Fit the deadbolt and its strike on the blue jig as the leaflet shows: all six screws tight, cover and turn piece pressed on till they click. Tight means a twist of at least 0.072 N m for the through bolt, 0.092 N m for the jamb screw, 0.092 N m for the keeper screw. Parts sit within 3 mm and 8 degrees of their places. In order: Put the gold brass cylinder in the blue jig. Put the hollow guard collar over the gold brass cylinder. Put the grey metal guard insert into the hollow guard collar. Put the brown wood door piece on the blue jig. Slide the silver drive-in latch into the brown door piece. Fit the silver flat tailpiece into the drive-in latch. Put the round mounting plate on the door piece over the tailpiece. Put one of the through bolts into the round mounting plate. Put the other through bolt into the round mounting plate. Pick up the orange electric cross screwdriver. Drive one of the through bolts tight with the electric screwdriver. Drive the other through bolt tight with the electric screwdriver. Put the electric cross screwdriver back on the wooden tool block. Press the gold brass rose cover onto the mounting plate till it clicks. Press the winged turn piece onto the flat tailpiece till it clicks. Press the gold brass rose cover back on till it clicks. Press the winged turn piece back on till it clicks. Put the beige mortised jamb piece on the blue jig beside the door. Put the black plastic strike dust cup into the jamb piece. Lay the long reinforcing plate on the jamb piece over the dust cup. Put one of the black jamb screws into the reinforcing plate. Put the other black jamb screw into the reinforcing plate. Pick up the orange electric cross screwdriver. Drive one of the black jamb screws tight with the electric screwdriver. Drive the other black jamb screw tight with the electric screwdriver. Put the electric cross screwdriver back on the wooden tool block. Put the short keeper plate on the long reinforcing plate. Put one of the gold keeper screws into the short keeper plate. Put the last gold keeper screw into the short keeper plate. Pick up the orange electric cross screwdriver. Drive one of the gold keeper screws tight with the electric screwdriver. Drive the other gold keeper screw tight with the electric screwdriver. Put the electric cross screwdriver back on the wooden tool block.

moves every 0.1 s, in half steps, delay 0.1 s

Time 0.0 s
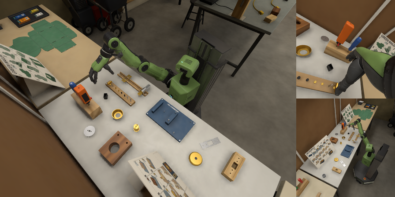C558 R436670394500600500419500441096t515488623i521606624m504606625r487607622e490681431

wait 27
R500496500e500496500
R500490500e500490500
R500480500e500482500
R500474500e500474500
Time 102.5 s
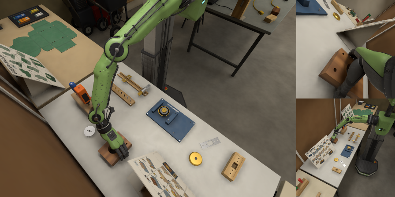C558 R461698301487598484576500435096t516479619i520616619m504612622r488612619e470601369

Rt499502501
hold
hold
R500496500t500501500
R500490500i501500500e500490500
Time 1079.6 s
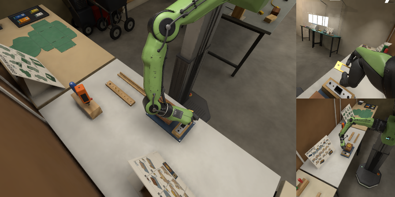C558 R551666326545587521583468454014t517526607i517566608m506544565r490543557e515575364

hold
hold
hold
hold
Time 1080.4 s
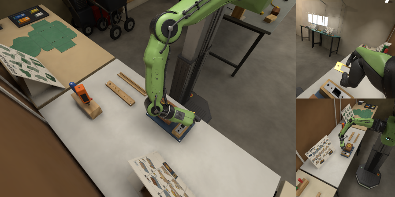C558 R551667326544587520583469454014t516526607i517566608m506544565r489543557e515574364

R504524501500506515500
R504526501501508516500
R503526501499508517500
R501528502499508517500
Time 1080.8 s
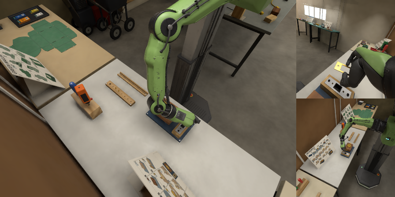C558 R551672326536592518584478450014t516526607i517566608m506544565r489543557e514574364

R501526504499508517500
R503526503499510517500
R503526503497510516500
R504524501497510516500t500503498
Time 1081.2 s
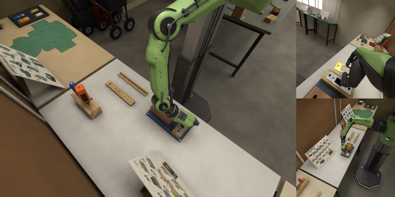C558 R551677326527595516583486445014t516526607i517566608m506544565r489543557e514573365

R504524501497512516500
R503522501498512513500
R501520502497512511500
R503516501497510511500
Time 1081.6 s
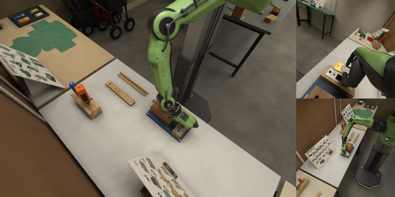C558 R551682326517598512578494438014t516526607i517566608m506544565r489543557e513575367

R503512501499506509500
hold
hold
R502500499500500500500
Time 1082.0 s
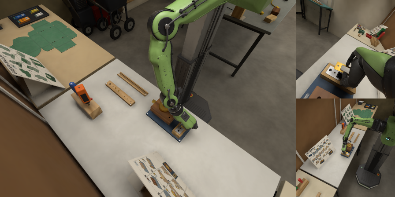C558 R551684327512599510576497435014t516526607i517566608m506544565r489543557e513575368

hold
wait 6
R498500501501502497500
R497498503503502497500
R495498504503502497500
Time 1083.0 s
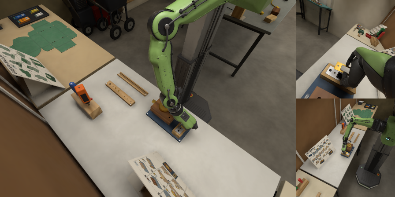C558 R551685327514599511575497434014t516526607i517566608m506544565r489543557e513575368

R494498502504502499500
R492498502504504499500
R493498504503504497500
R493498504503502497500
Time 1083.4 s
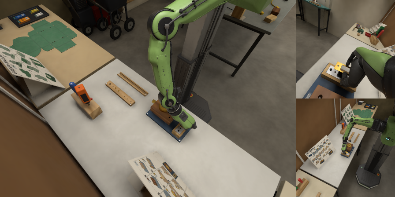C558 R550684327515598513574498433014t516526607i517566608m506544565r489543557e513575368

R497498503503502497500
R499498503
hold
hold
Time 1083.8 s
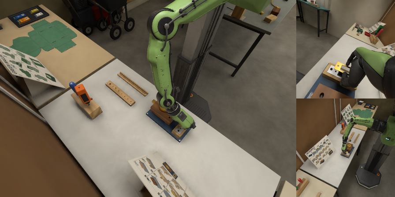C558 R549684328517597515573497432014t516526607i517566608m506544565r489543557e513575368

hold
R500500500
R500510500e500510500
R500524500e500524500
R500536500e500534500
R500534500t501503498e499532498
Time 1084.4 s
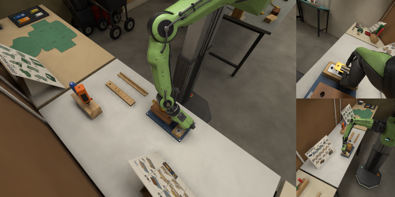C558 R549688328517597515573497432014t516526607i517566608m506544565r489543557e513579368

R500520500
hold
hold
hold
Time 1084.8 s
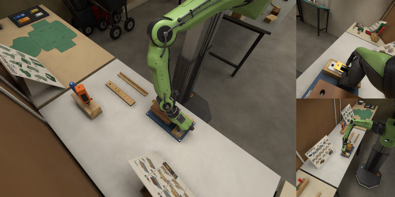C558 R549691328517597514573497432014t518526607i517566608m506544565r489543557e513582369

hold
hold
hold
hold
hold
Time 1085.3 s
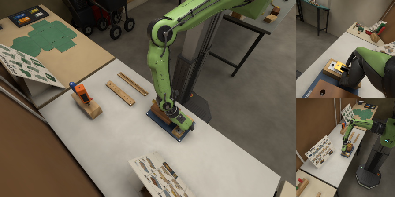C558 R549691328517597514573497432014t518526607i517566608m506544565r489543557e513582369

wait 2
R501502497498498501500
R501502497496498501500
R501502497496496501500
R500502500496494499500
